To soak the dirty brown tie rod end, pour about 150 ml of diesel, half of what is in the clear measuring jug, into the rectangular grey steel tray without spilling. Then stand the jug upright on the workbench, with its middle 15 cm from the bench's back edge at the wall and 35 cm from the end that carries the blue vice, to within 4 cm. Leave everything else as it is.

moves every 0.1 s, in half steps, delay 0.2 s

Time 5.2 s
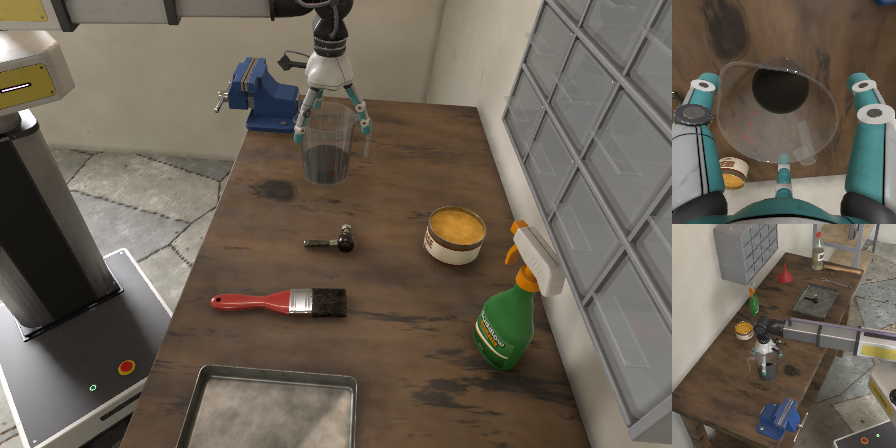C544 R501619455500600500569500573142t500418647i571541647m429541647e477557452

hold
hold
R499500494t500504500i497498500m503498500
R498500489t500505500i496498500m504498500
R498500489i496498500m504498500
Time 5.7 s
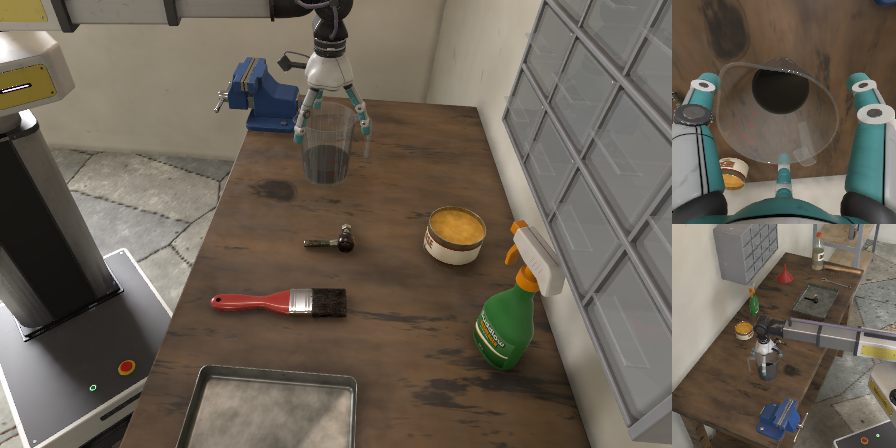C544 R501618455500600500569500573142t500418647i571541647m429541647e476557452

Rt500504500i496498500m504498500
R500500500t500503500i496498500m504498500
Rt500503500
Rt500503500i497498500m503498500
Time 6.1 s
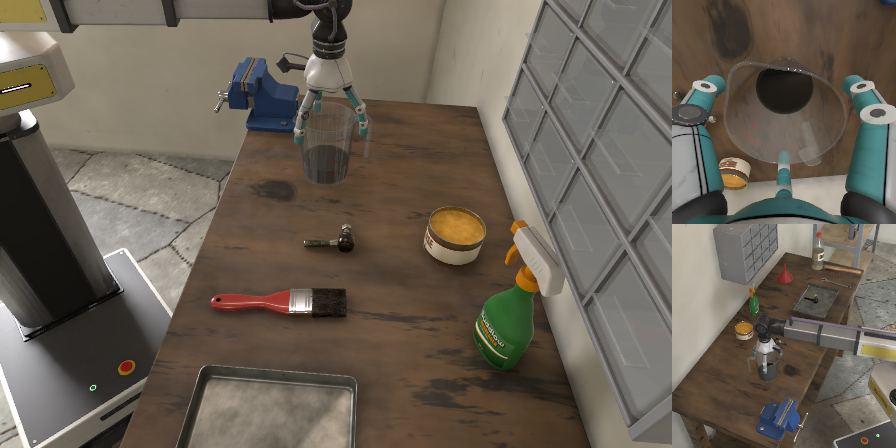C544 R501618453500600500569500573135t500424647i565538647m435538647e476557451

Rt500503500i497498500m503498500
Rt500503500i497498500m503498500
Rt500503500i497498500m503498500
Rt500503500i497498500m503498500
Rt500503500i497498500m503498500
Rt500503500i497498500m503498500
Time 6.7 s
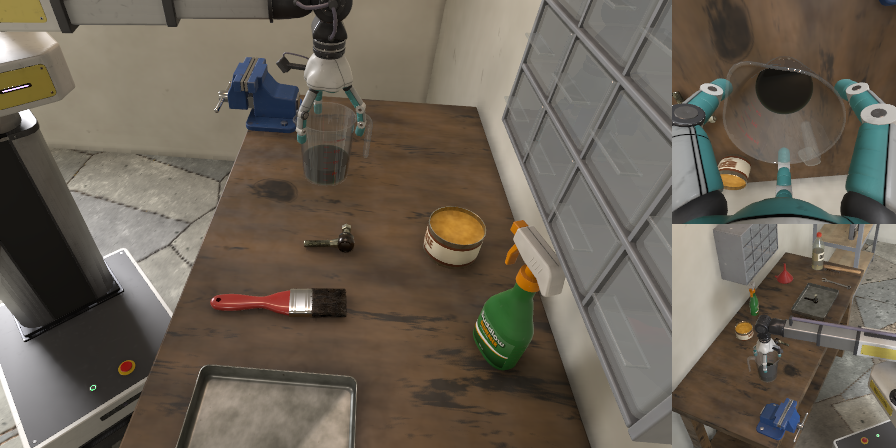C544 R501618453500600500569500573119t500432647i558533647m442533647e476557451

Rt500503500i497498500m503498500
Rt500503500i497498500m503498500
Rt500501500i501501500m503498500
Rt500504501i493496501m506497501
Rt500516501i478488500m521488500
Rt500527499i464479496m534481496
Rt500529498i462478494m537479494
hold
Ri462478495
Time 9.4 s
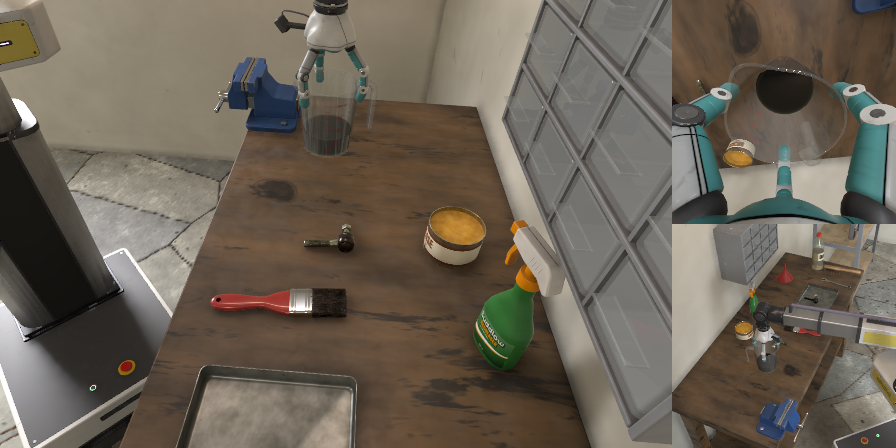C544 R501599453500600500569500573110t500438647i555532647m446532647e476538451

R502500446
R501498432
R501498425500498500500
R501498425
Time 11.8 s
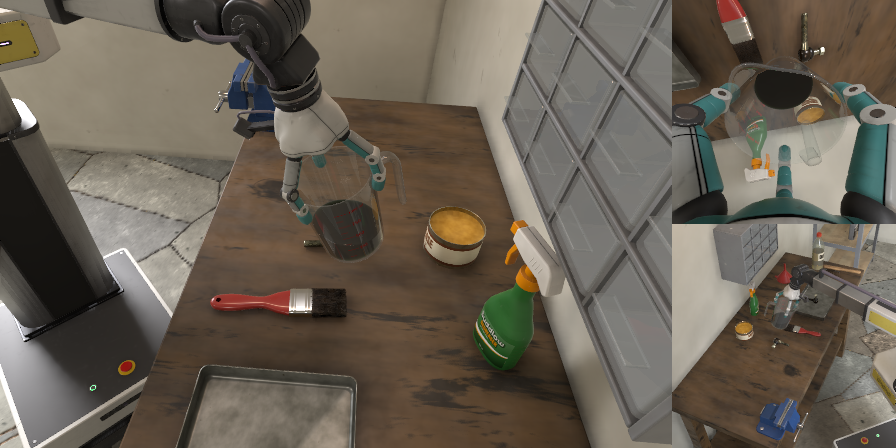C544 R504595372534593511560469574110t500438647i555532647m446532647e459538373

R499480440508500481500
R500476438507500478500
R500476438507498478500i460479494
R498474437507498478500
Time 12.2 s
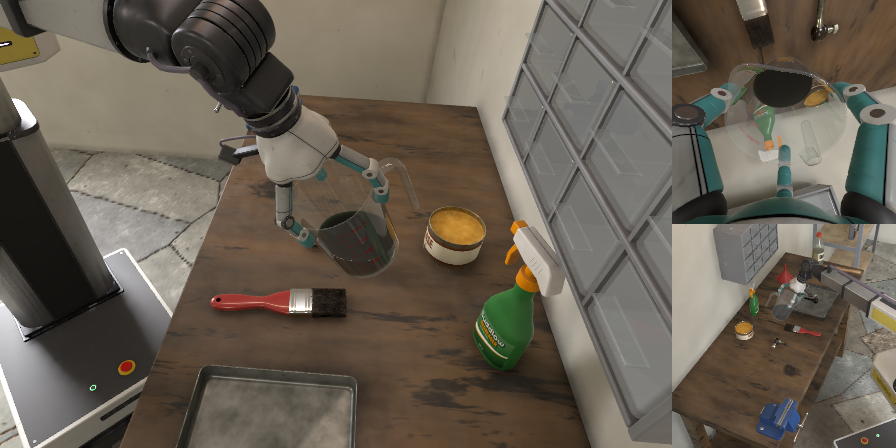C544 R504591359547587516554457572110t500438647i555532647m446532647e453538359

R498474437507500478500
R498472437507500478500
R500470438507498478500
R501468436507498478500
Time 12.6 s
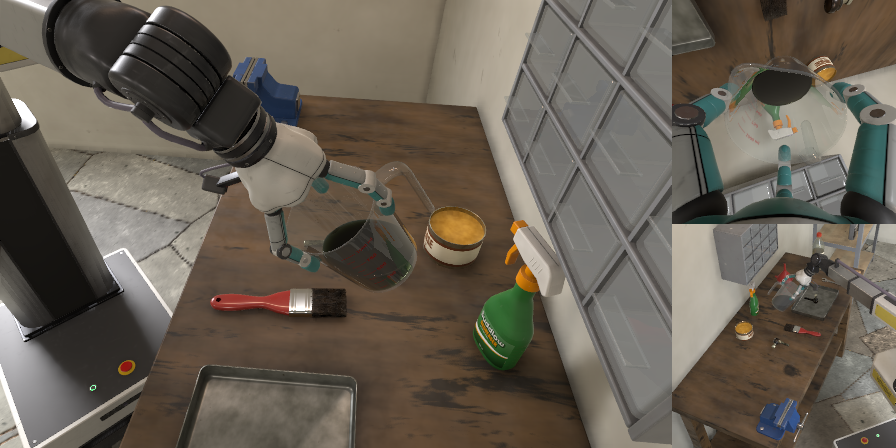C544 R505586345559578521546446570110t500438647i555533647m446532647e447538345

R499466435509500479500
R498466434509500479500
R500470431506500483500
R500476431504498486500
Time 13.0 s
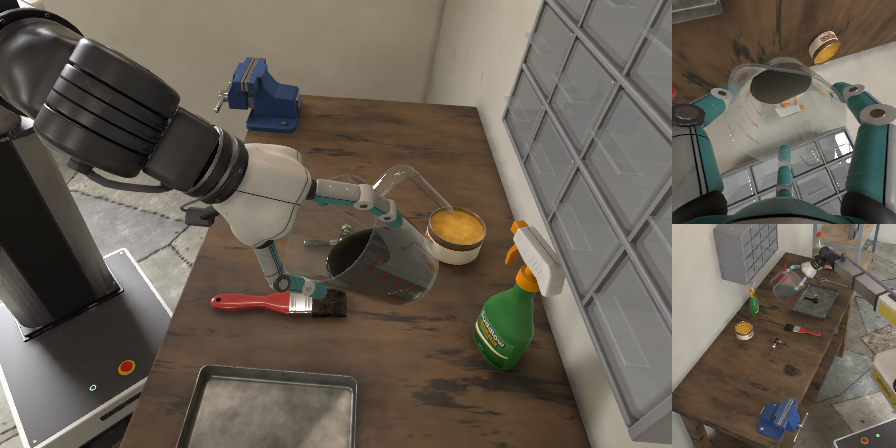C544 R505579331569567526537436567110t500438647i555533647m446532647e443538330

R500482438502498489500
R501486448503500492500
R501492462
R500496474
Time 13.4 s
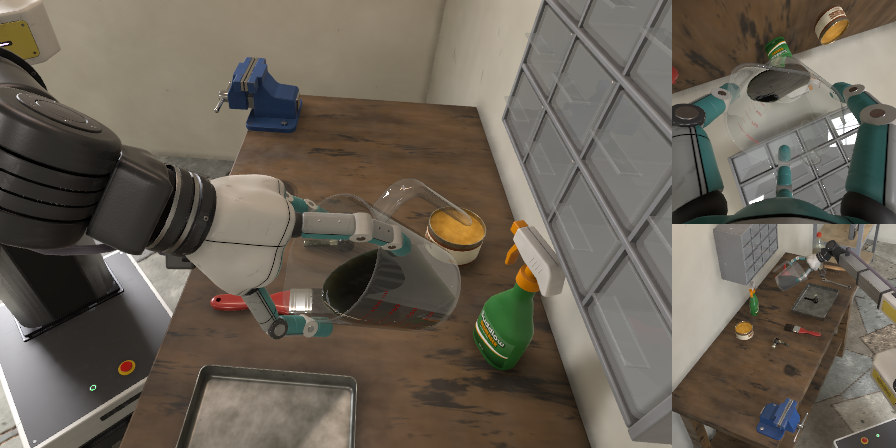C544 R506575317575560528530431566110t500438647i555533647m446532647e442538317

R499496487m539481494
hold
hold
R500498500501500498500
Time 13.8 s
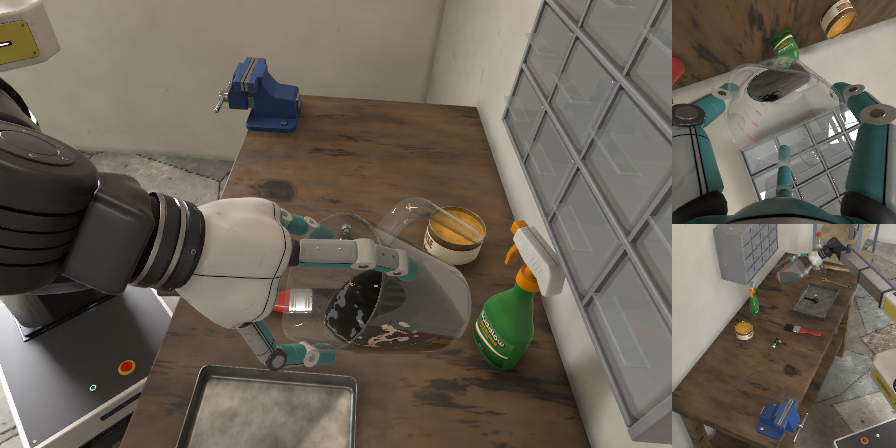C544 R506574313575560528530431566110t500438647i555533647m446532647e442538313

Ri461480495
hold
hold
hold
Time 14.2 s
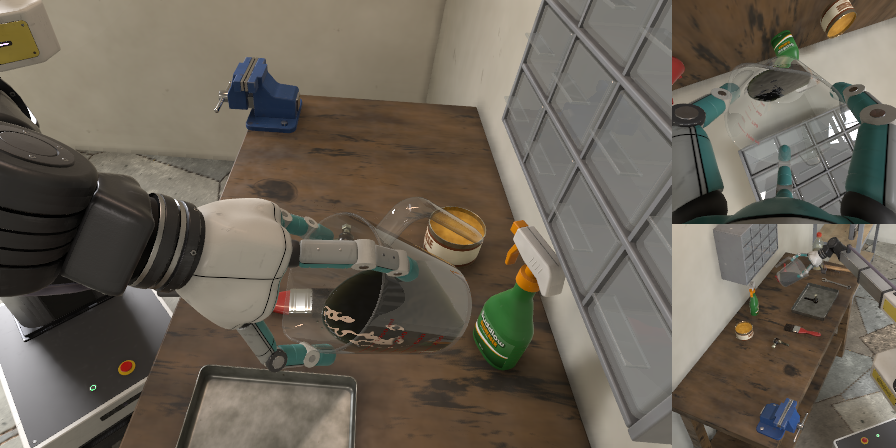C544 R506575313575560528530431565110t500438647i555533647m446532647e442538313

hold
hold
hold
hold
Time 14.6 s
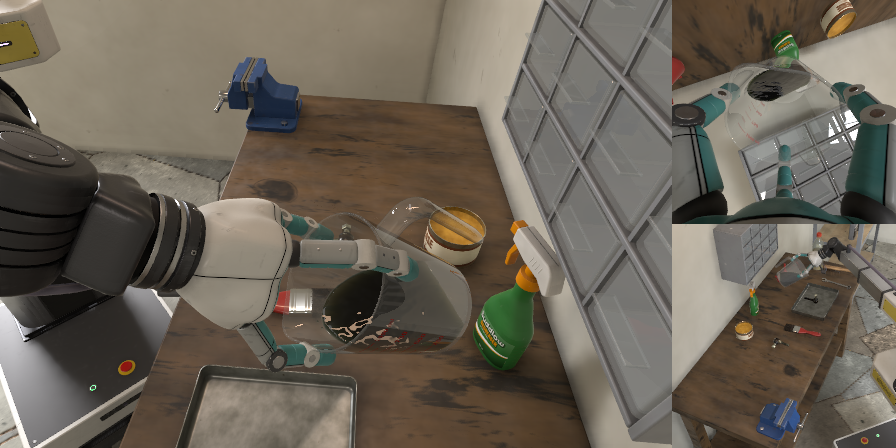C544 R506575313575560528530431565110t500438647i555533647m446532647e442538313

hold
hold
hold
hold
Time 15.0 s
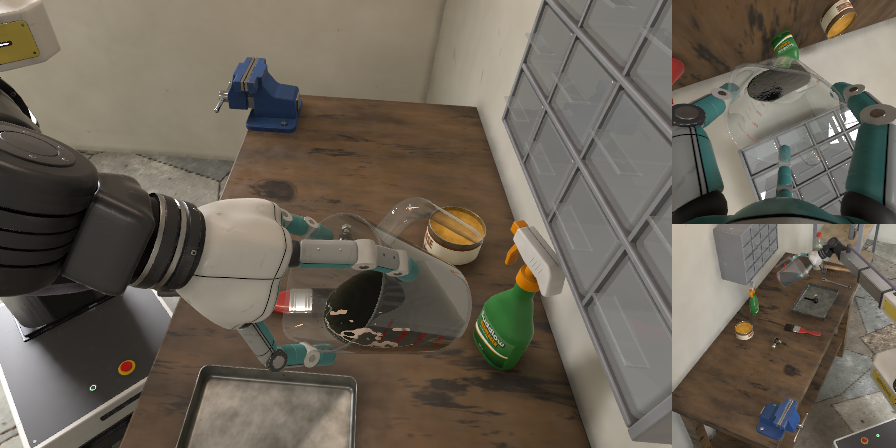C544 R506575313575560528530431565110t500438647i555533647m446532647e442538313

hold
Ri460480494m539481494
hold
hold
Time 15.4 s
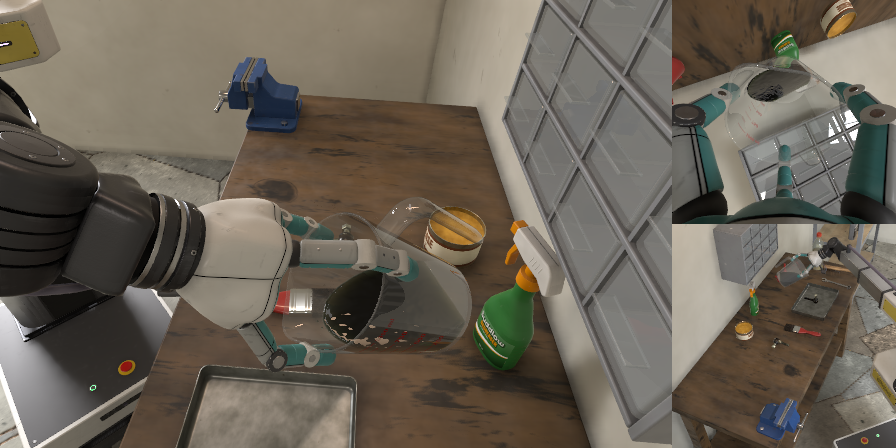C544 R506575313575560528530431565110t500438647i555533647m446532647e442538313

hold
hold
hold
R497500501
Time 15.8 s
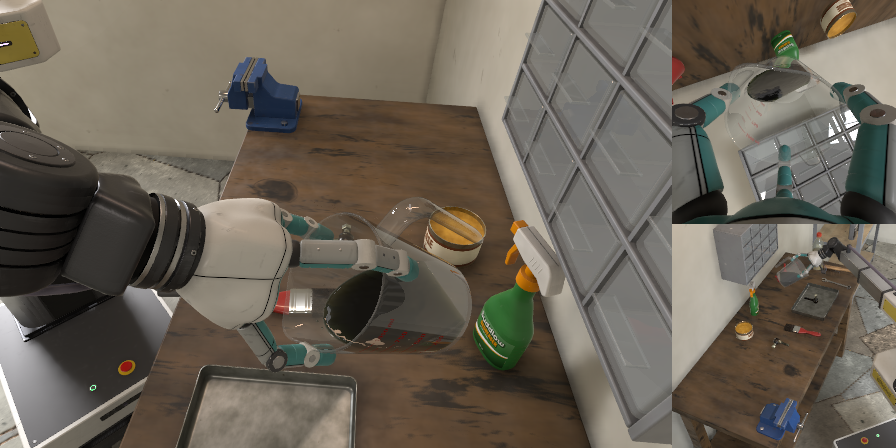C544 R506575313575560528530431565110t500438647i555533647m446532647e442538313

R497510501e497514498
R500522500i460481495e498528499
R500536500e501536498
R500546500e501544498
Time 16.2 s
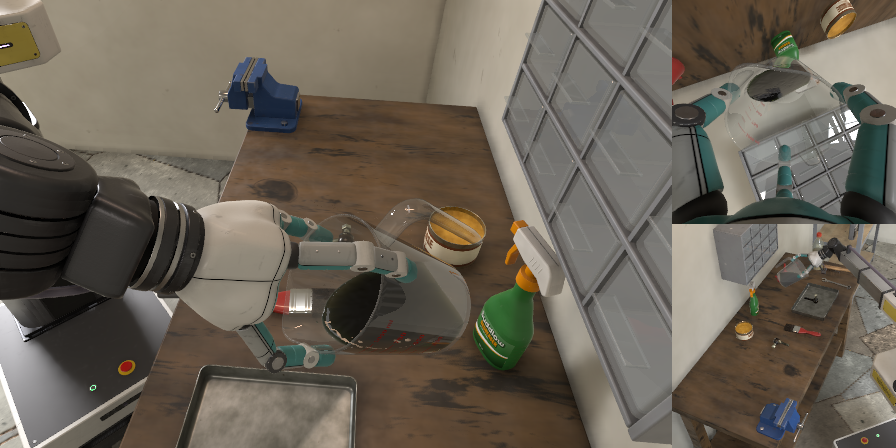C544 R506576313575559529530431565110t500438647i555533647m446532647e442541313

R497554501e503546499
R499554502e503544499
R499548502e501544498
R498546499e499544497
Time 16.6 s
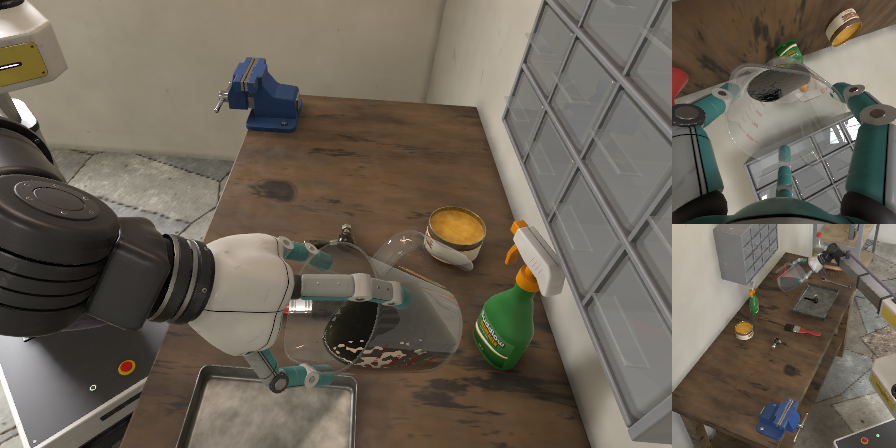C544 R506587313574561528531431566110t500438647i555533647m446532647e443550313

R498548499e499544497
R500546500e499544497
R499546502e500544500
R497546501e498544499
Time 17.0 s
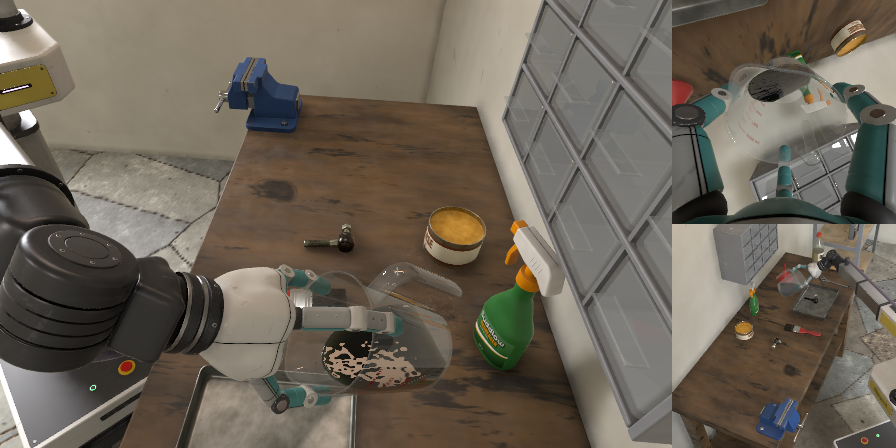C544 R506597313574561528531431566110t500438647i555533647m446532647e443560313

R498546499e499544497
R500548500e501544498
R500546500e499544497
R499536502e495544497
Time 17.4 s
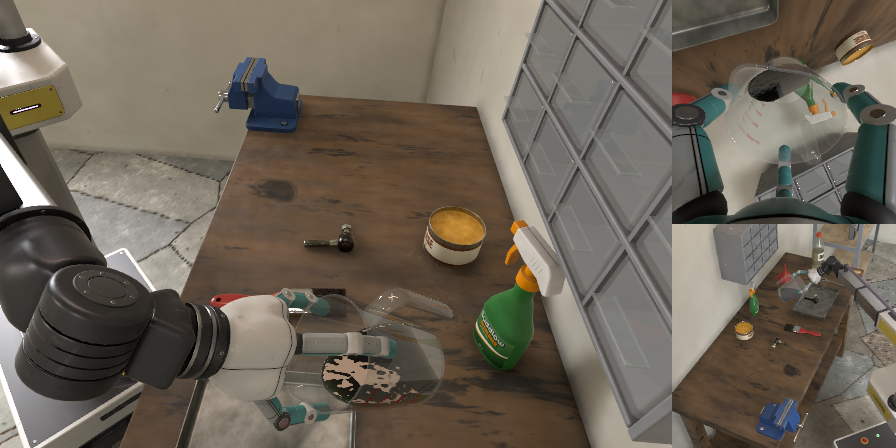C544 R506607313574561528531431566110t500438647i555533647m446532647e443570313

R498522499e495532497
R498508499e497514498
hold
hold
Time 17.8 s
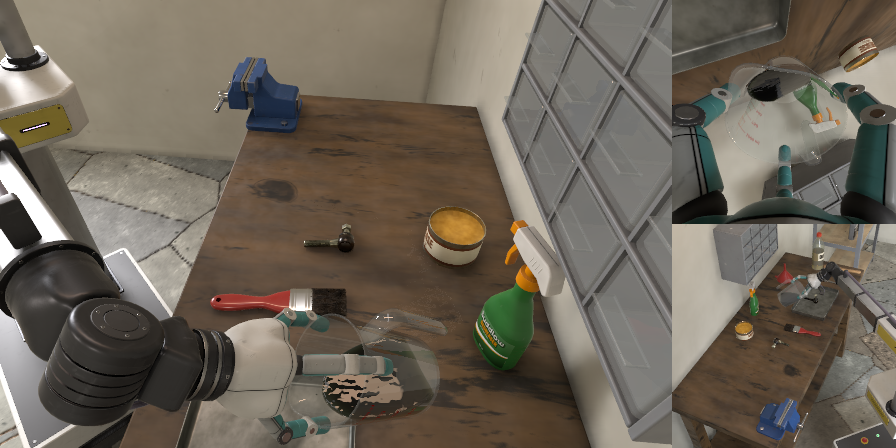C544 R506614313575559529530430565110t500438647i555533647m446532647e442577313

hold
hold
hold
hold
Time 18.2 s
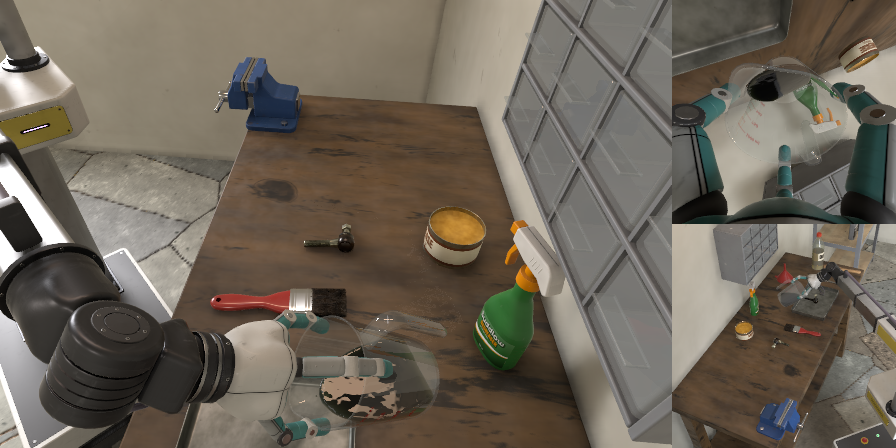C544 R506614313575559529530431565110t500438647i555533647m446532647e442577313

Rt501525499m539482494
hold
hold
hold
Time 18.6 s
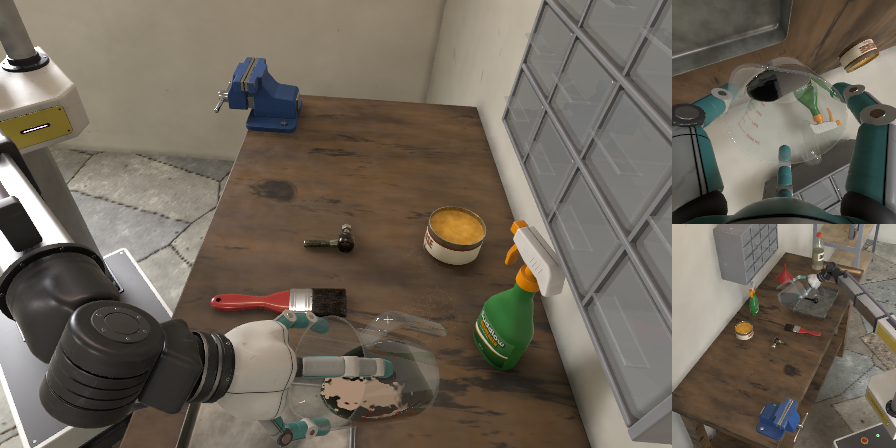C544 R506614313575559529530431565110t500438647i555533647m446532647e442577313

hold
R497494501502500497500
R496484499504498491500
R492474497504498486500
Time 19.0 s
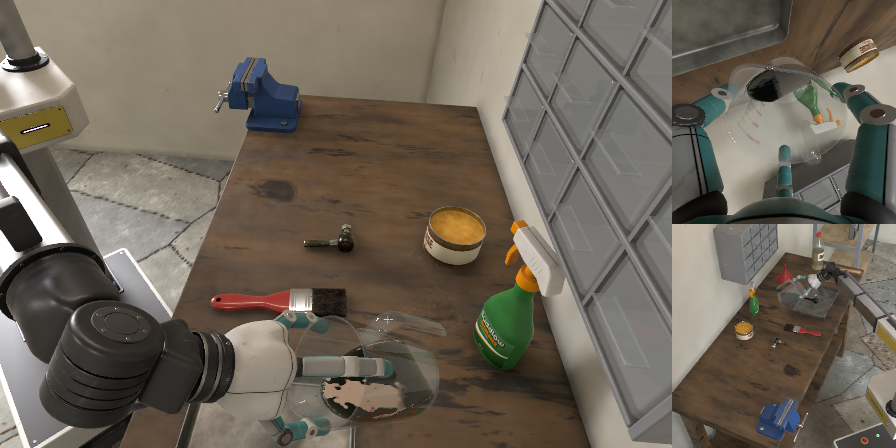C544 R506614313575559529530430565110t500438647i555533647m446532647e442577313

R492472495505500484500
R492472495505500484500
R493472496507500485500
R492472497507500485500
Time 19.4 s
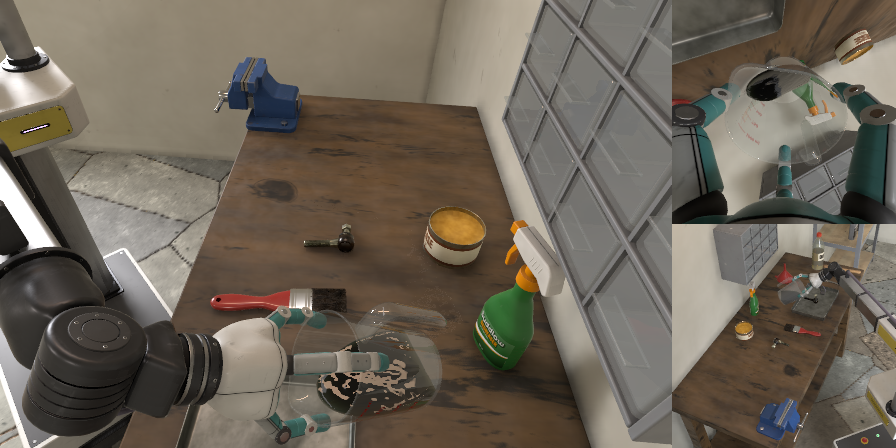C544 R505609312580552531524426563110t500438647i555533647m446532647e438577311

R492476497504500486500
R494480498505500489500
R497482498504500491500
R497482498503500492500
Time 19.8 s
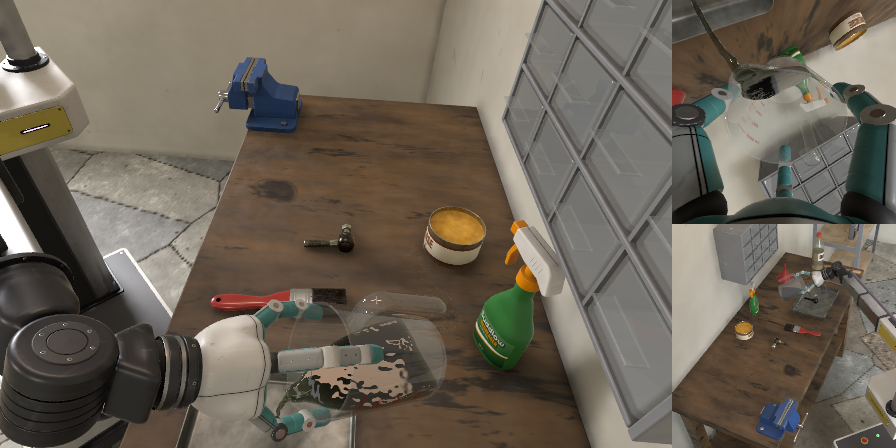C544 R504604311584543533517422561110t500438647i555533647m446532647e435578310

R496482499503500492500
R496482499503500492500
R496484499503500492500
R497484498503500492500
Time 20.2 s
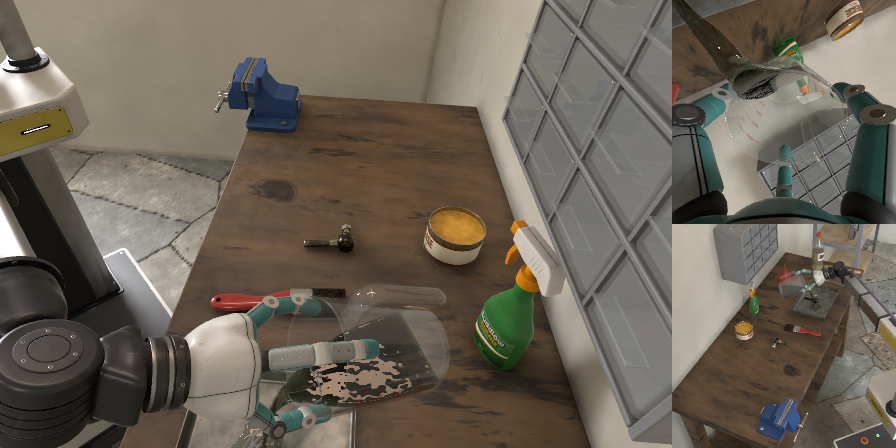C544 R503601311586538533513420559110t500438647i555533647m446532647e433577309

R497484498503500492500
R496486499
R497486501503500495500
R497486501503498495500
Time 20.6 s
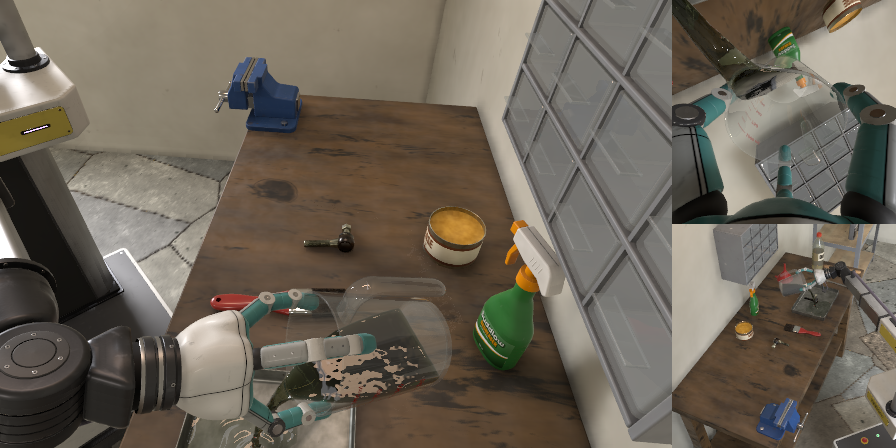C544 R503599311588534534509419558110t500438647i555533647m446532647e432577309

R497486501502500494500
R497486498502500494500
R496488499
R498490499502500497500
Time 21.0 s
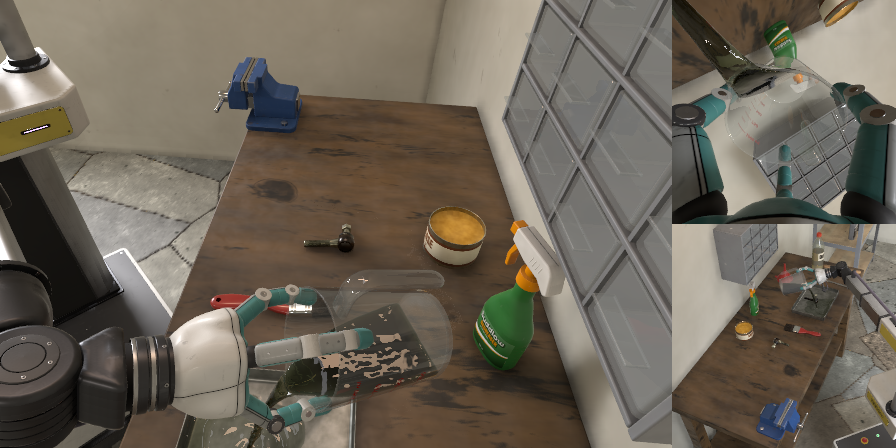C544 R502596311589531535506418557110t500438647i555533647m446532647e431577308

hold
hold
hold
hold
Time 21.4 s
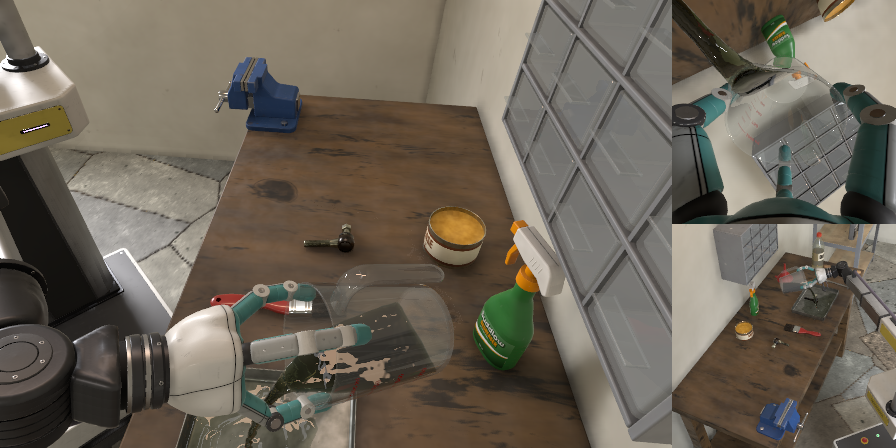C544 R502595311589529535505417556110t500438647i555533647m446532647e431577308

hold
hold
hold
hold
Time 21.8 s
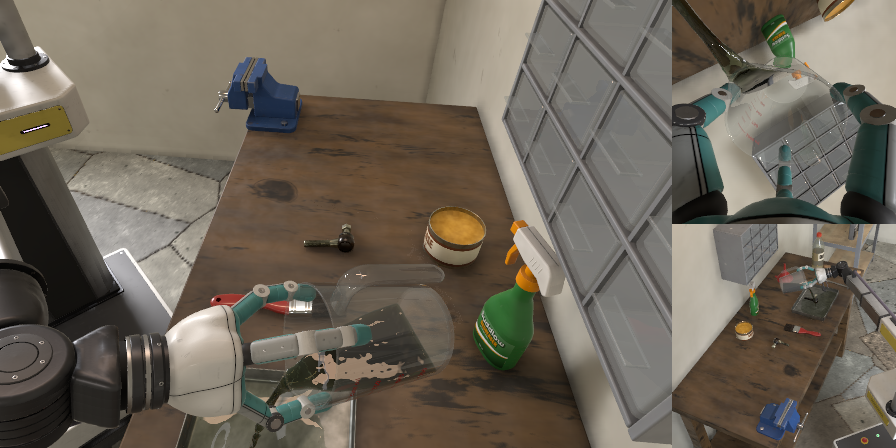C544 R502595311589529535505417556110t500438647i555533647m446532647e431577308

Rt501524499i460482494m540483494
hold
R502508501498500503500
R503518502496500509500
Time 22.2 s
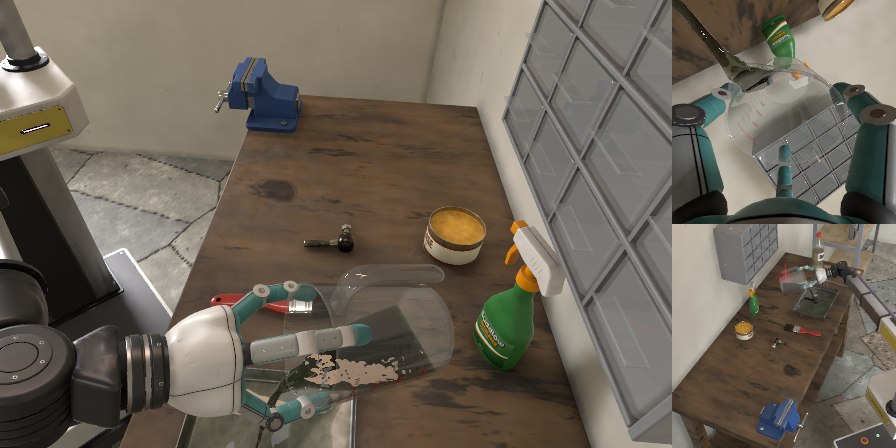C544 R502595311589529535505417556110t500439647i555533647m446533647e431577308

R509532504495500516500
R511544505491500521500
R513550506489500524500
R513550506491500525500
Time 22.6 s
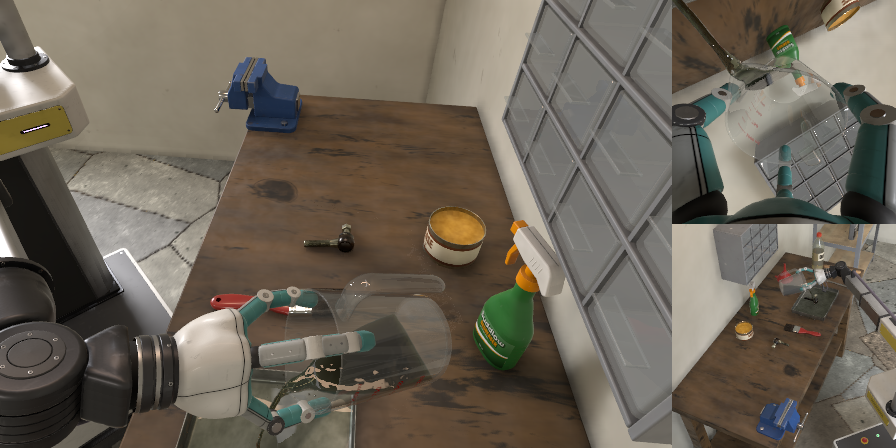C544 R503601311586539534513420559110t500439647i555533647m446533647e435577310

R509542504492500523500
R508532503494500517500
R503516502496500509500
R500504500
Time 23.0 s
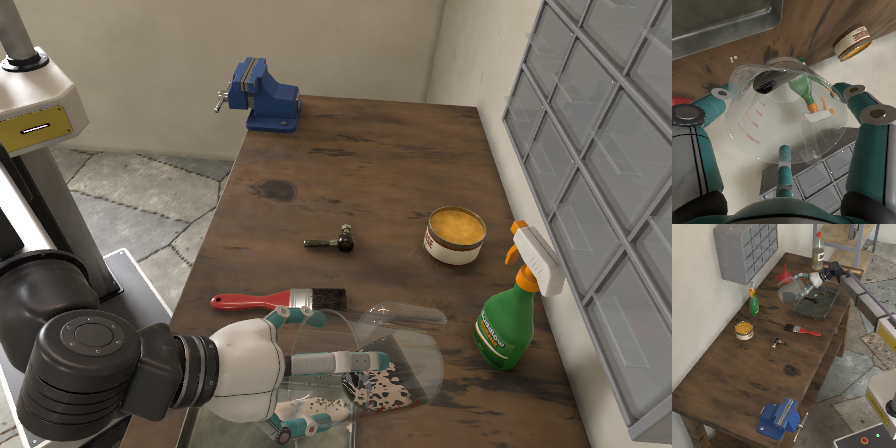C544 R506611312577556531526428564110t500439647i555533647m446533647e441577312

hold
hold
hold
hold
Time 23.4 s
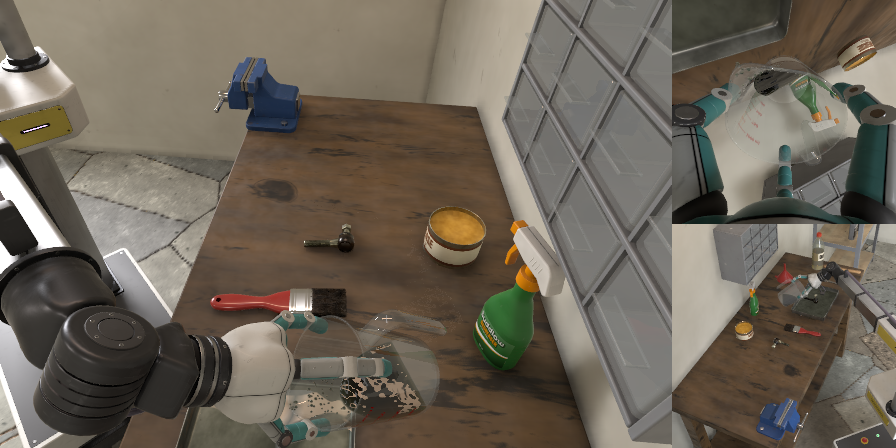C544 R506613312576558530528430565110t500439647i555533647m446533647e442577312

hold
hold
hold
hold
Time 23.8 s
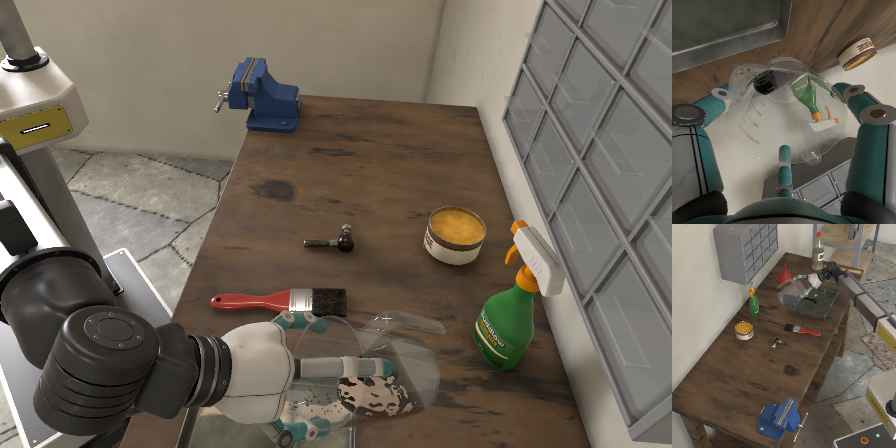C544 R506613312576558530528430565110t500439647i555533647m446533647e442577312

hold
R500496500
R500486500e500490500
R499474502e498476499
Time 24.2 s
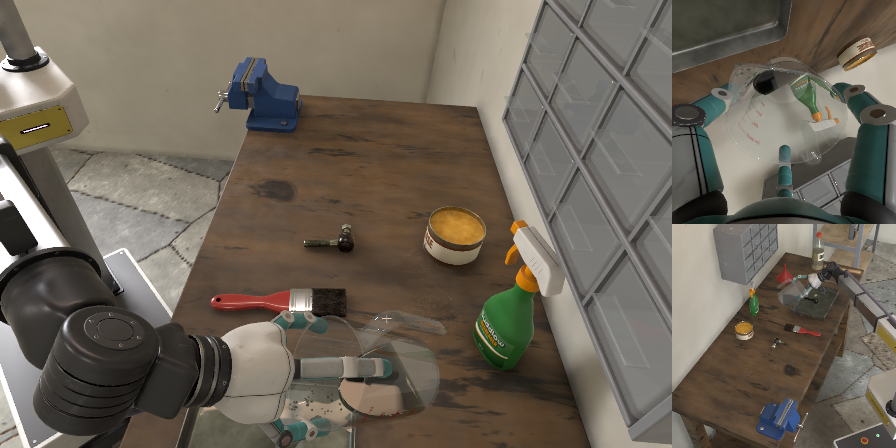C544 R506613312576558530528430565110t500439647i555533647m446533647e442577312

R497460501e497464501
R498450499e496458499
R500440500e495454497
R500438500e494456498
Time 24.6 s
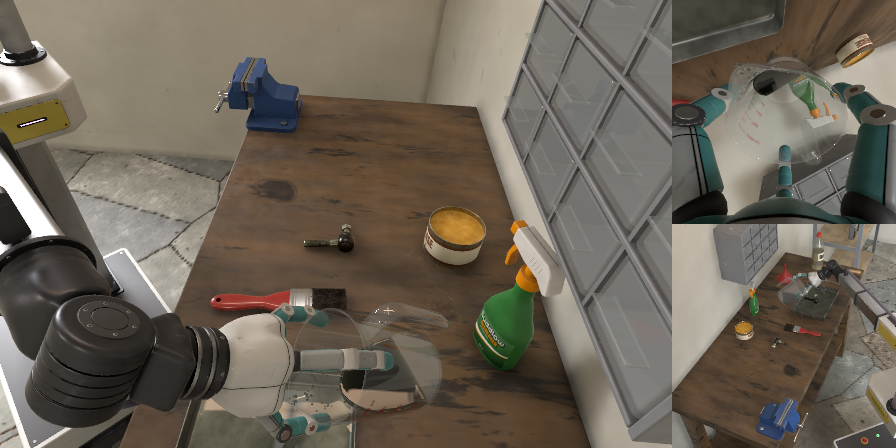C544 R506607312576558530528430565110t500439647i555533647m446533647e442570312

R500444500e496456499
R498446499e498456499
R499448502e497456501
R499446502e497456501
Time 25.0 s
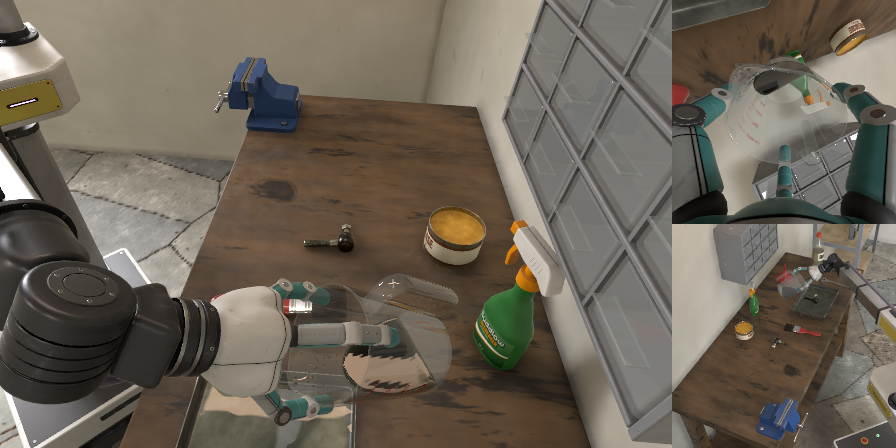C544 R506596312577557530527429565110t500439647i555533647m446533647e441560312

R500446500e498456499
R498446499e498456499
R498446499e498456499
R499446502e498456499
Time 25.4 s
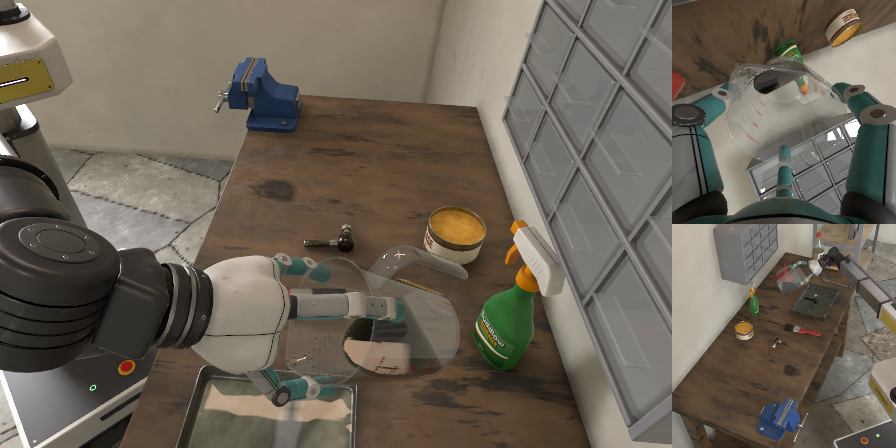C544 R506586312577557530527429565110t500439647i555533647m446533647e441550312

R500448500e500456500
R500456500e502456501
R498468499e502464501
R499484502500500500500t501523499m539483494
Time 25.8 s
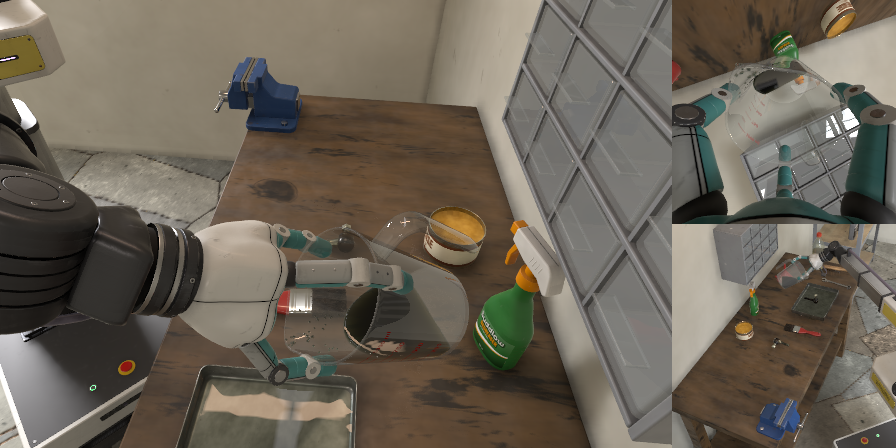C544 R506576312577557530527429565110t500439647i555533647m446533647e442540312

hold
R500498500
hold
hold
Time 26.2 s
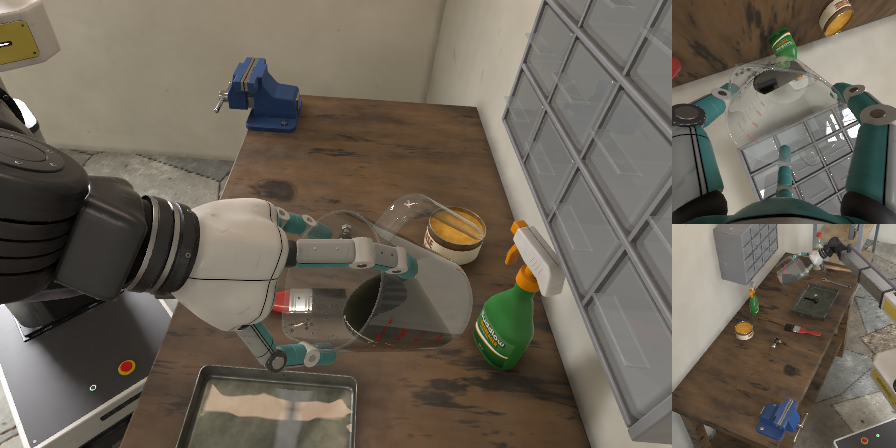C544 R506574312576558530528430565110t500439647i555533647m446533647e442538312

R495498516
R493500533500500500500
R491504554499500502500
R492508567498500506500
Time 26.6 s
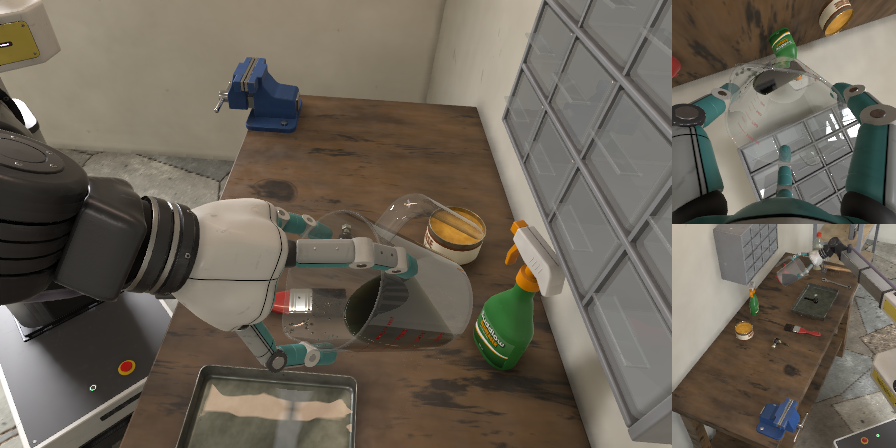C544 R505574314576558530528429565110t500439647i555533647m446533647e441538315

R494514572497500508500
R495518571495500511500
R497522570494500513500
R500526569495500516500
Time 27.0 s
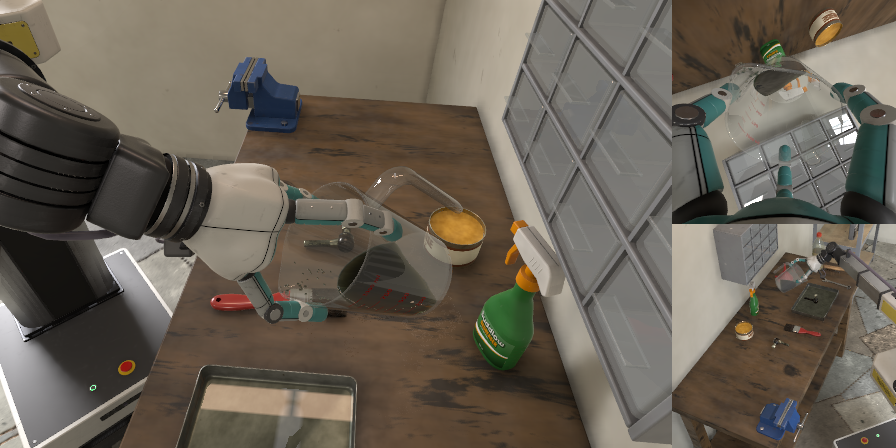C544 R504576328573563529532432566110t500439647i555533647m446533647e441538330

R501528568494500517500
R501528565492500519500
R502526563492500519500
R505524563495498518500
